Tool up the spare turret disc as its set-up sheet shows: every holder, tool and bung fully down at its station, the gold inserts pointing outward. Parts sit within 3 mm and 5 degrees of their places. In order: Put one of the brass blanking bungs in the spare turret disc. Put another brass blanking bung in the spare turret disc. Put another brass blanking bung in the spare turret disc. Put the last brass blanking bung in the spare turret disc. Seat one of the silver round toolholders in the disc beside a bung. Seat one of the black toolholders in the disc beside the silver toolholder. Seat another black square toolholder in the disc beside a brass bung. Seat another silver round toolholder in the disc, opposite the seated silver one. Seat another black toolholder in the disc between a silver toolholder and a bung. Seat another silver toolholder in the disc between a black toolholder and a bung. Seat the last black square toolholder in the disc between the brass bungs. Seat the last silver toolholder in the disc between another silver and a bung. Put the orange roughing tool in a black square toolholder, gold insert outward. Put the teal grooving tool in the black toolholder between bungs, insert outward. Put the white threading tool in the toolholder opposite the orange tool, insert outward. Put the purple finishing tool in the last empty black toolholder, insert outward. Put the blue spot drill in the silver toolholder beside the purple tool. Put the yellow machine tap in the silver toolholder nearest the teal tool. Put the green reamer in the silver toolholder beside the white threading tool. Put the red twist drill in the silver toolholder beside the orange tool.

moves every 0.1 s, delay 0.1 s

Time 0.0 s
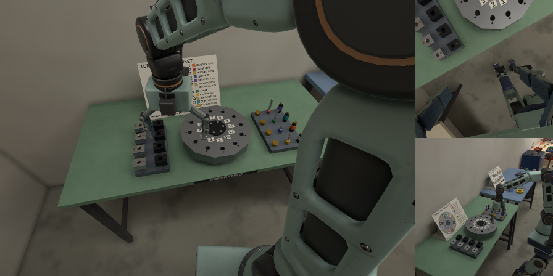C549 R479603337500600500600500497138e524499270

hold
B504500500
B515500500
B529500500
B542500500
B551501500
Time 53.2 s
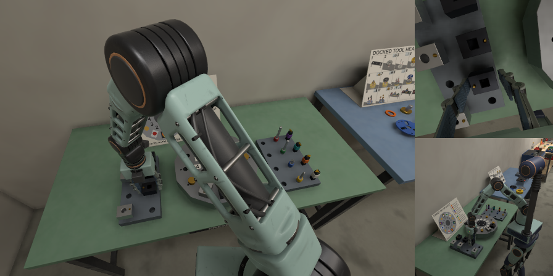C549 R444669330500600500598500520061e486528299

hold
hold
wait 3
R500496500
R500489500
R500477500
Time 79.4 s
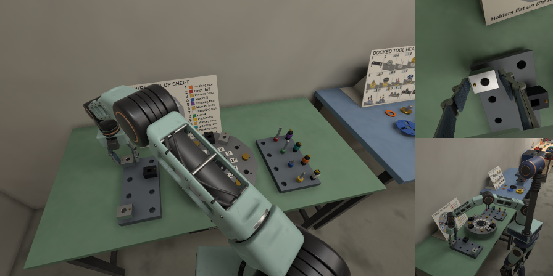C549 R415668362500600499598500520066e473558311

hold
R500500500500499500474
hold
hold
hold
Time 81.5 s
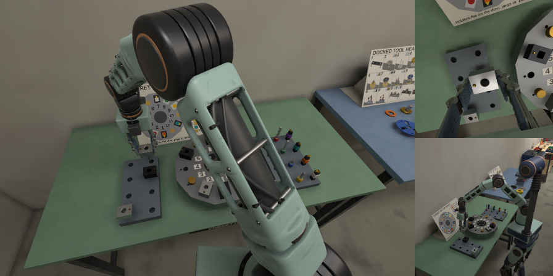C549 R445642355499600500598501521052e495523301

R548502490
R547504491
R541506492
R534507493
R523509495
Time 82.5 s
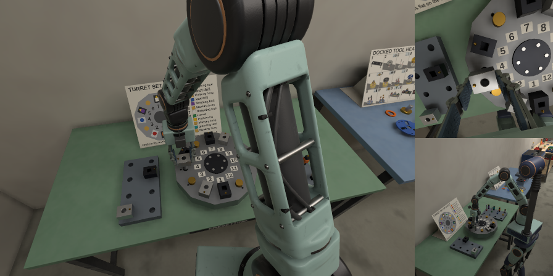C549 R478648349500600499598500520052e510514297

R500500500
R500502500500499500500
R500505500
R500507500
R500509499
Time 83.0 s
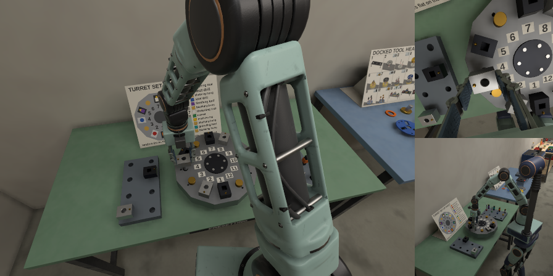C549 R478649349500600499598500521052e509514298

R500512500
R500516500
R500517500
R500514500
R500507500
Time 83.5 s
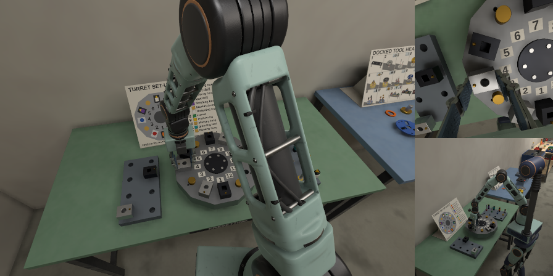C549 R478658349500600499598500521052e506518303

hold
R500500500
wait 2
R500501500500500500511
hold
R500500500
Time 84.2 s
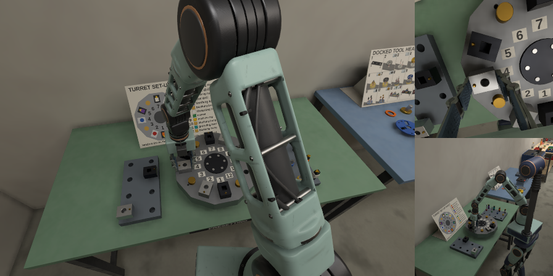C549 R478660349500600499598500521052e506519304

hold
R500498500
R500498500
R500495500
R501491499
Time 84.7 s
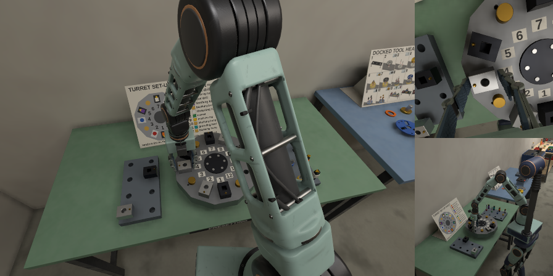C549 R478659349500600499598500521063e506519304

R501482499
R499474500500500500503
R494473500
R486479500
R474487500
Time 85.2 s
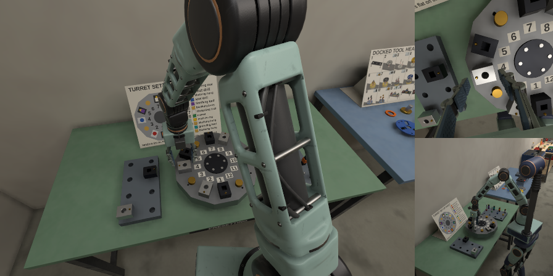C549 R477649349500600500598500521066e509514298

R462493500
R453502499
R449511499
R452522499
R459529500
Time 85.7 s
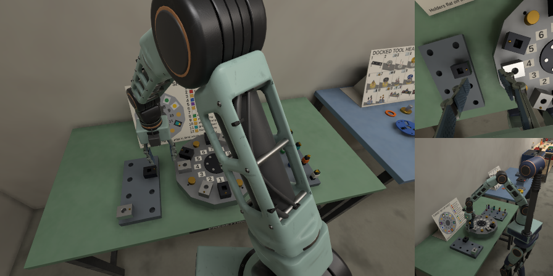C549 R456647348501600499598499521066e499519299

R473526500501501501500
R485517500
R493508500
hold
hold
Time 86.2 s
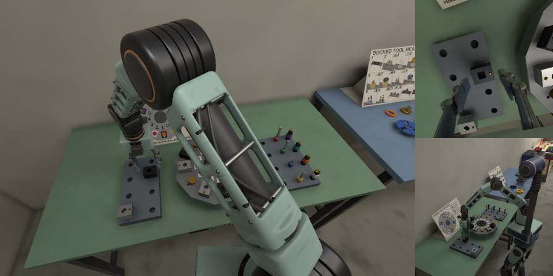C549 R442658348501600500598499520066e488529303

hold
R499506500
R498513499500499500500
R498519499
R499522500
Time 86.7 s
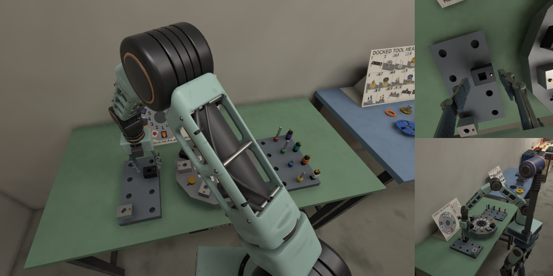C549 R442661348500600500598500520066e487530304

R500519500
R500511501
R500504500
hold
hold
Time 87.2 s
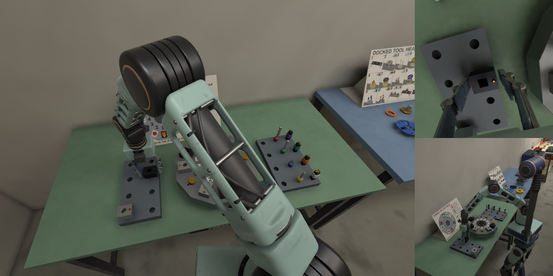C549 R441669348500600500598500521066e485535306

R500500500500500500474
hold
hold
hold
hold
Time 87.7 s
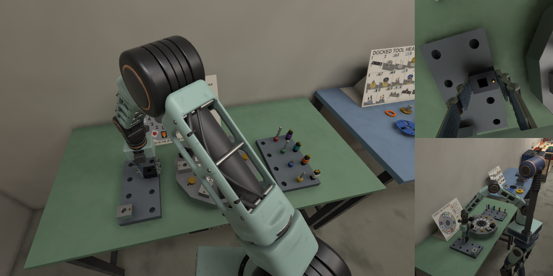C549 R441669348500600500598500521052e485535306

hold
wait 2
R500495500
R500488500
R500474500
R501461500
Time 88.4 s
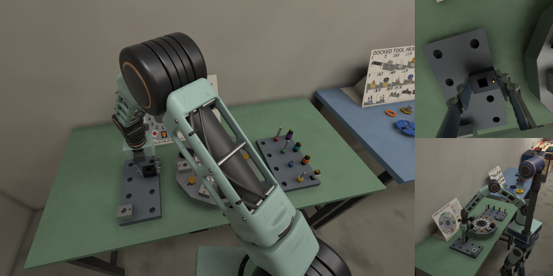C549 R442665348500600500598500521052e486534305

R507451500500501500500
R516447500500503500500
R531449499500505500500
R545454499499507500500
R556463498499508500500
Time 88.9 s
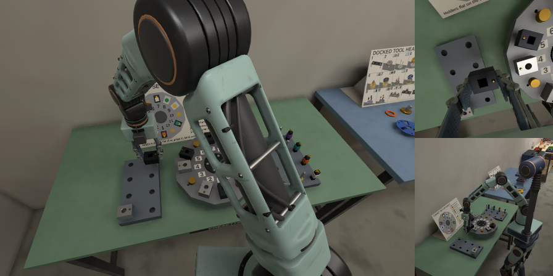C549 R451640348500600500599500516052e497519296

R563472498500509500500
R566484498500510499500
R566492499499510499500
R565501499499510499500
R565506498499510499500
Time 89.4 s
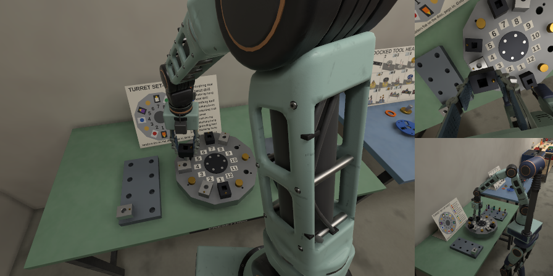C549 R486630347499600500600501498052e516506286

R565511498500510499500
R564514498500510499500
R566518498500510499500
R564519499500510499500
R556519498500509500500
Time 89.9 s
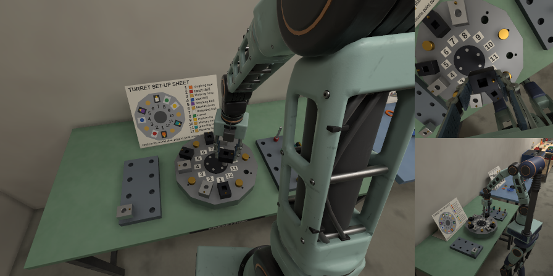C549 R521638346499600500598501479052e526504285

R545518498500507500500
R532516498500505499500
R519513500500503499500
R508506500
hold
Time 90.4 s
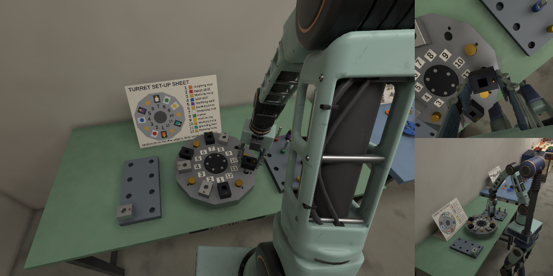C549 R540648345499600499595501469052e533507293

hold
hold
R499500500
R499502500500500499500
R499505500
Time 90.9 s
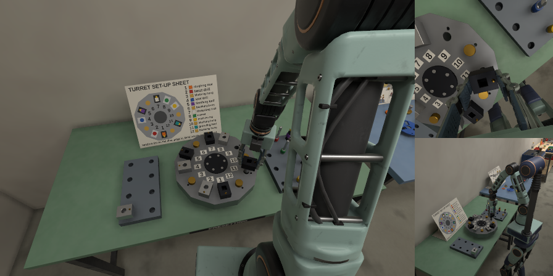C549 R540648345500600500595500469052e533507293

R500507500
R500509499
R500512500
R500516500
R500518500
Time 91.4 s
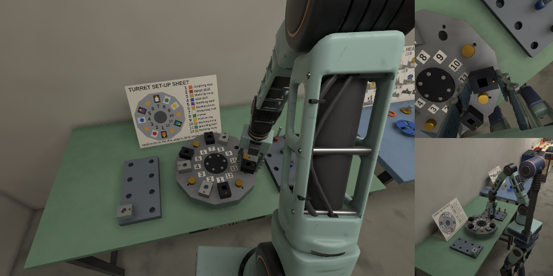C549 R540654345500600499595499469052e532509298

R500513500
R500507500
R500502500
hold
hold
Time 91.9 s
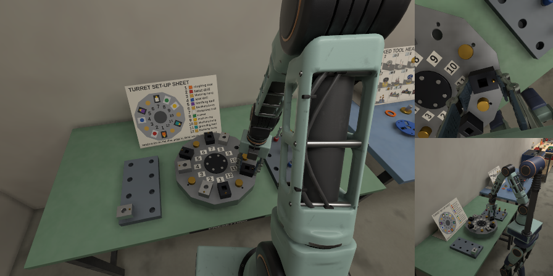C549 R540660345500600499595500469052e533513303

R500501500500500500511
hold
R500500500
hold
R500498500
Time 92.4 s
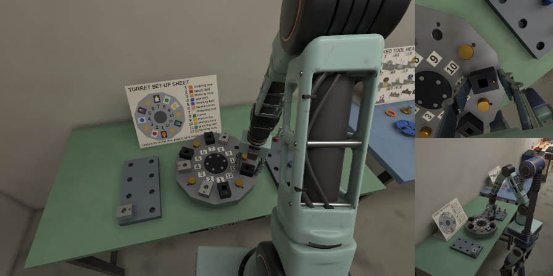C549 R540660345500600500595500469063e533513303

R500498500
R500495500
R500490500
R500480499
R499472499500500500503
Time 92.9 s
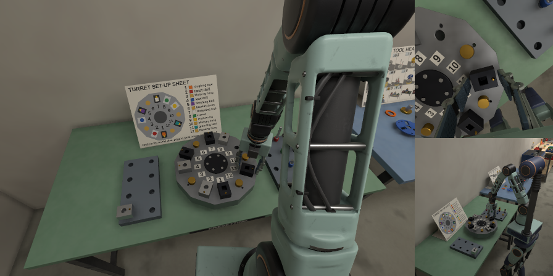C549 R540656345500600500595500469063e533511301

R494472497
R486477495500498500500
R473482491500496500500
R461487487499495500500
R452492484499494500500
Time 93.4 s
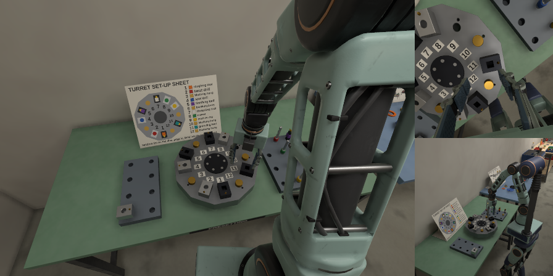C549 R531643342500600500596500473066e530505288

R446496482500493500500
R443499481500492500500
R443502481499492500500
R442505481499492501500
R443507481500493501500
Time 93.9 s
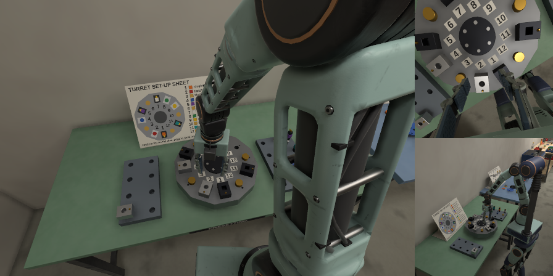C549 R501642332501600500599499486066e522503281

R442509481500493501500
R441510480500492501500
R444512481499492501500e470510503
R443513481500492501500
R443513481500493501500
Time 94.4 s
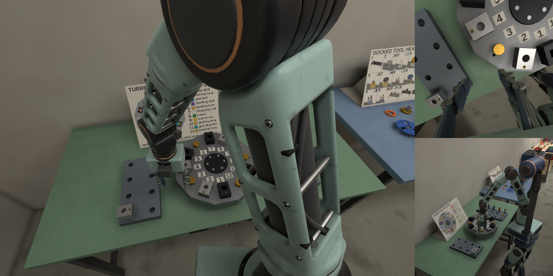C549 R470647321501600500600499501066e507507282

R442513480500492501500
R444513481500492501500
R446512482500493501500
R450511483500494501500
R459510486500495501500
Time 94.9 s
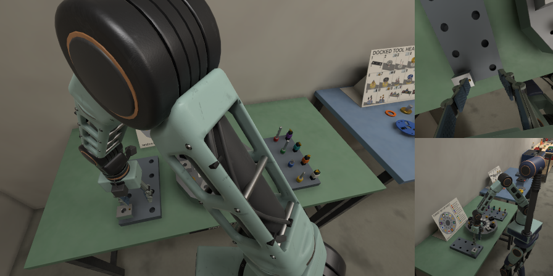C549 R439655311502600500599498515066e489516283

R472508491500496501500
R484506495500497502500
R493503498
hold
R500500500
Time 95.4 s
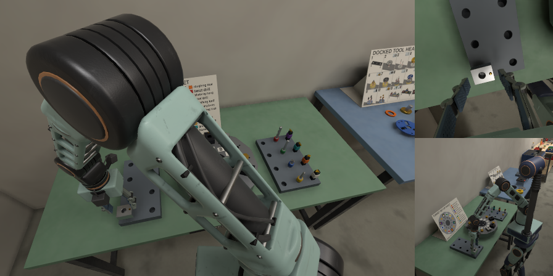C549 R428658307500600500598500520066e480522282

hold
R500501500
R499506500
R498512500
R499519500500500499500
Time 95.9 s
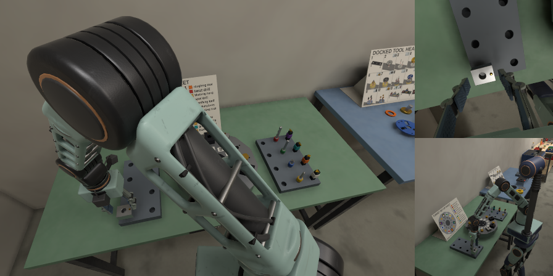C549 R428660307500600500598500520066e480523283

R500523500
R500519500
R500511500
hold
hold
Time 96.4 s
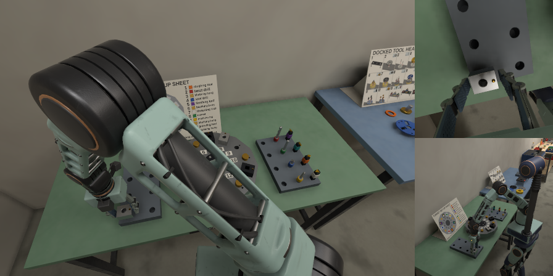C549 R427669307501600500598499520066e475528285

R500500500500500500474
hold
hold
hold
hold
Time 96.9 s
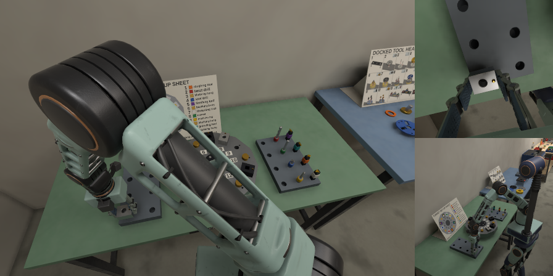C549 R427669307501600500598499520052e475528285

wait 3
R500495500
R500489500
R500477500
R501467501
R506463504
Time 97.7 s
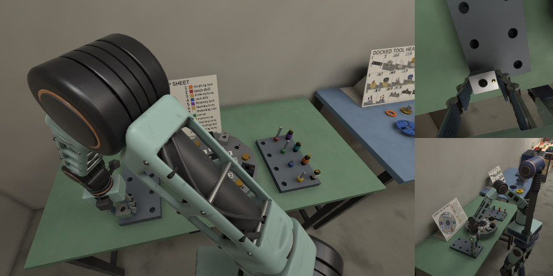C549 R428664307501600500598499520052e477526283

R513465508500498500500
R525468516500496500500
R537471525500495500500
R546473532499494500500
R552475535499493500500
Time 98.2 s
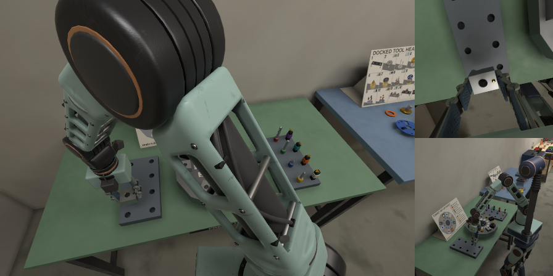C549 R438646314500600500597500525052e492514282

R553479535500492500500
R555482535501492499500
R554487535500493499500
R553491535500493499500
R553495536500493499500
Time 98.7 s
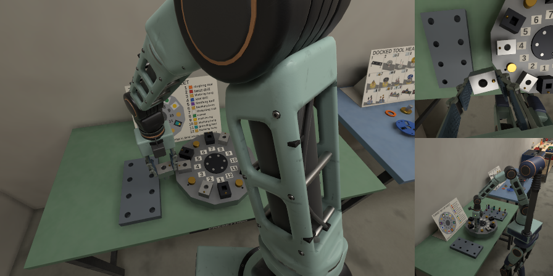C549 R467636333500600499592501539052e511507285

R554498536501492500500
R554501535501492500500
R555503536500493499500
R553506535500493499500
R554508536501492500500
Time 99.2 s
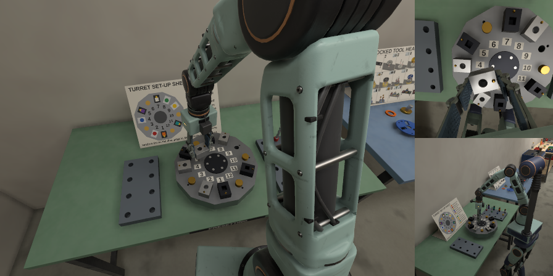C549 R497636353500600499585501552052e522508293

R554509535501492500500
R553510534501493499500
R546512530501494499500
R538512526501495500500
R526512518501496500500
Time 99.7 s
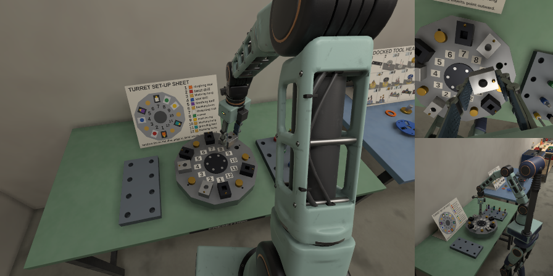C549 R525643372500600499577501563052e532515306

R516511510
R506506504501499499500
hold
R499498500500500500500
hold
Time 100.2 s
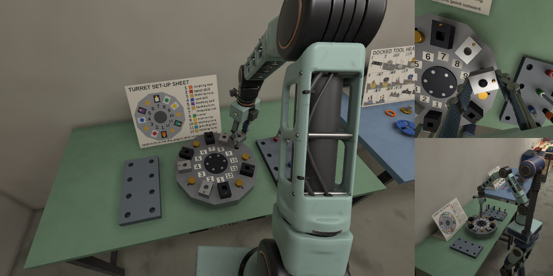C549 R534648377500600500575500567052e536519312

hold
R499499499
R499501498
R499504498
R500507499
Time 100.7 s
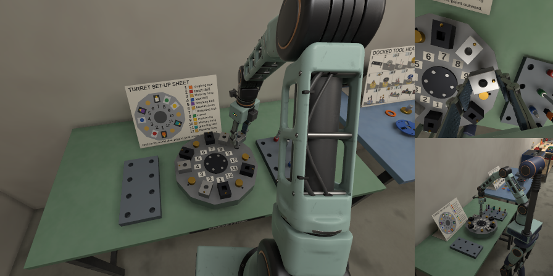C549 R533649377500600499575501566052e536520312

R500509500
R500513500499499500500
R499517500
R499517500
R499513499
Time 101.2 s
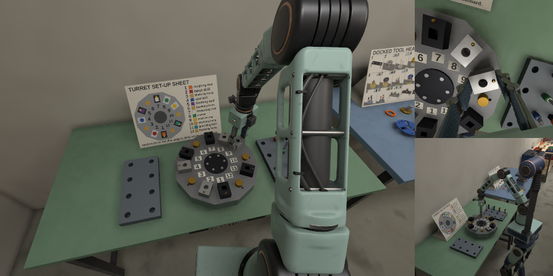C549 R533657377500600499574501567052e536523316

R499507499
hold
R500500500
hold
hold
R499501500500500501511
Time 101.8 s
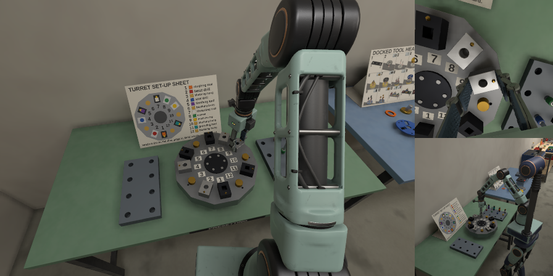C549 R533660377500600499574500567052e536525318

hold
R500500499
hold
R501498500
R500498500
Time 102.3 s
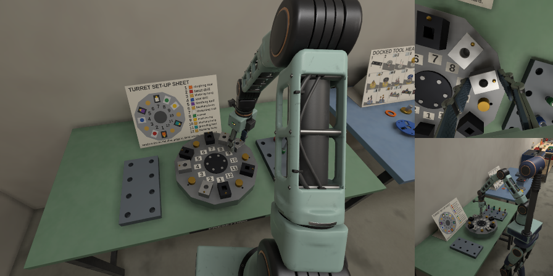C549 R533660377499600499574501567063e536525318

R500495500
R500490500
R500480500
R501472500500500500471
R506471499500498500500
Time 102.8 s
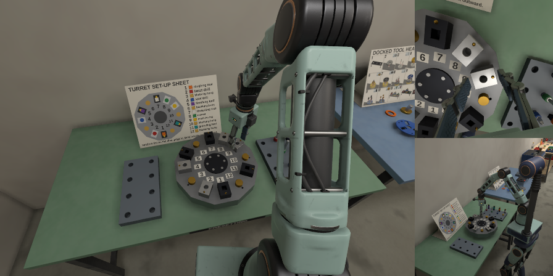C549 R533653377499600499574501567063e537522315

R514475498500495500500
R527480495499490500500
R539484493499484500500
R549489492500480500500
R556493491500478500500
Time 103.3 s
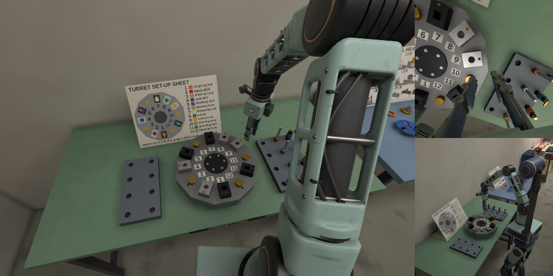C549 R547641375500600499560501580034e543516307

R557498490500478500500
R557502490500477500500
R556507490500477500500
R557510490500477499500
R558515490500477499500
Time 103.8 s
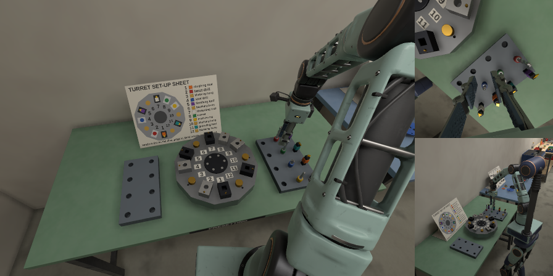C549 R579642369499600499520501598034e560517303

R556519491500478500500
R549525491500480500500
R540527493501484500500
R527521495501489499500
R517513498501493499500
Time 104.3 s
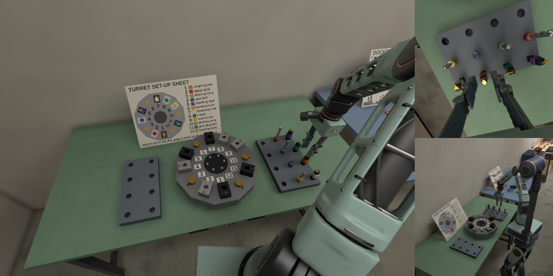C549 R605654364499600499484501599034e578526303

R507506499
hold
hold
hold
hold
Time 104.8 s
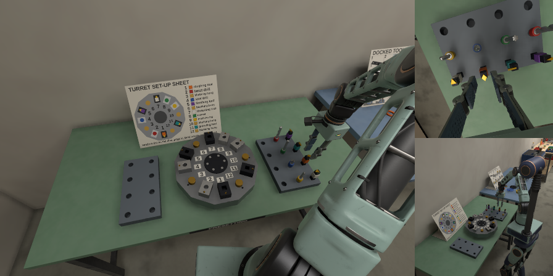C549 R608656364499600500480500598034e581529303

R500508500
R500517500499500500500
R500526500
R500530500e502515514
R500525500e501513511
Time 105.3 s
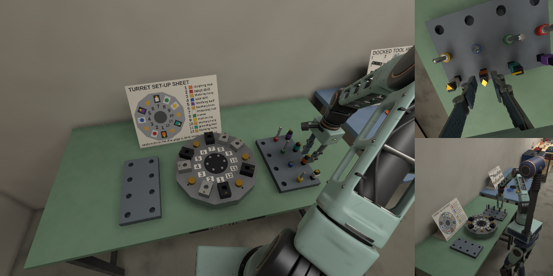C549 R608665364499600499480501598034e583533306

R500515500
R500507500
hold
hold
R500500500500500500475
